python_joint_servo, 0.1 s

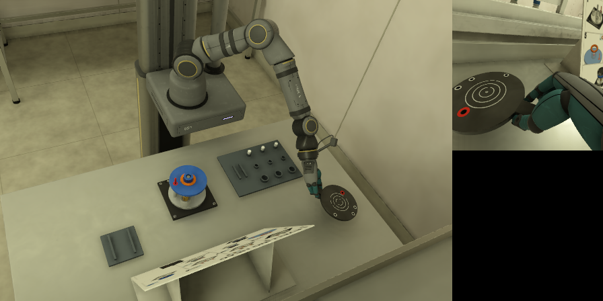R joints -59 50 -34 94 -49 15 145, 583 240 71, 39 38 -84, 69 -72 0, 11, tips 13 22 105, 13 53 105, 5 38 54. Torso joints 593. Base. Camera 1072 -459 1085, -55 37 -75, 43 89 12
arm.servo_j([-1.035, 0.866, -0.599, 1.646, -0.851, 0.257, 2.529])
arm.gripper.move(0.011)
arm.move_thumb(0.013, 0.022, 0.105)
arm.move_index(0.013, 0.053, 0.105)
arm.move_middle(0.005, 0.038, 0.054)
torso.move(0.593)
base.move(0.000, 0.000, 0.000)

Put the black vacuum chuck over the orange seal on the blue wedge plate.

arm.servo_j([-1.042, 0.863, -0.608, 1.651, -0.853, 0.251, 2.537])
arm.gripper.move(0.000)
arm.move_thumb(0.015, 0.041, 0.099)
arm.move_index(0.016, 0.037, 0.099)
arm.move_middle(0.005, 0.038, 0.053)
